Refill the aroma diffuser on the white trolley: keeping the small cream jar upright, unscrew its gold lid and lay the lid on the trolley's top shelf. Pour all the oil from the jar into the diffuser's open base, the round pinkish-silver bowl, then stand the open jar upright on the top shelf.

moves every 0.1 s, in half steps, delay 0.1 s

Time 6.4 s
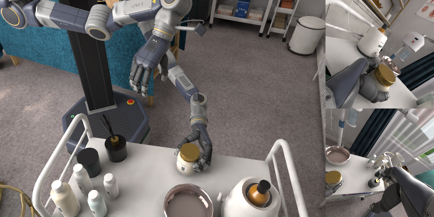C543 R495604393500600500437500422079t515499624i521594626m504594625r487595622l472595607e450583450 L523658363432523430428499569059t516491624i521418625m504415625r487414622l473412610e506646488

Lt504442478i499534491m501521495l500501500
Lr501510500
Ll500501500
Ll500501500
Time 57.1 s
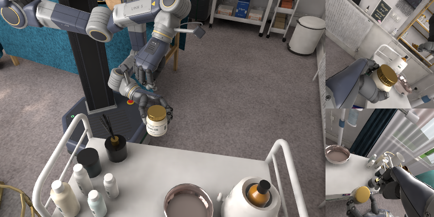C543 R495606393500600500437500422000t514566610i521547623m504544622r488545619l472553609e450586451 L498643393518523404402499481062t515491625i522414625m504414625r488415622l472421609e475654508

Rt505505498i498492497m501497498r500498499
Rt501478513i501516505m500516505r502491488l504495496
Rt495445515i504543503m499539507r503488468l509484481
Rt494429513i502551499m501555504r502496455l508483463
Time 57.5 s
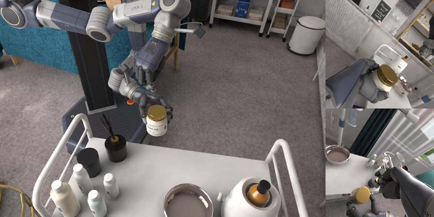C543 R495606393500600500437500422000t514566612i522557627m503549624r490538611l475550607e450586451 L498643393518523404402499481062t515491625i522414625m504414625r488415622l472421609e475654508

Rt499430509i501542497m502546501r500503464l502494460 L498498500500498500500
Rt505464497i499520495m503527496r499506482l499503472
Rt506485497m502511497l499504487 Lt504443479l501500500
Rr499502497l500500495
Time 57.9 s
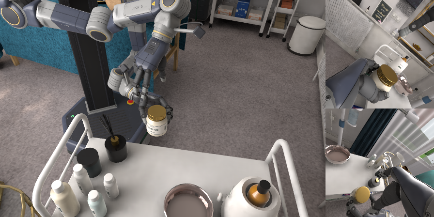C543 R495606393500600500437500422096t514491624i524602626m506604626r491538569l479540562e450586451 L498643393519523405402499480062t515491625i522414625m504414625r488415622l473421609e475654508

R498502500t501505501i500497500m501495500r499502497l500500497 L498498500500500498500
R500514500t500507501i500492500m501488500 L499498502501500498500
R502534501i500495500m500499500r500501499 L499498502503500497500
R504556501t500518502i500496500m500494500r500501498l500500499
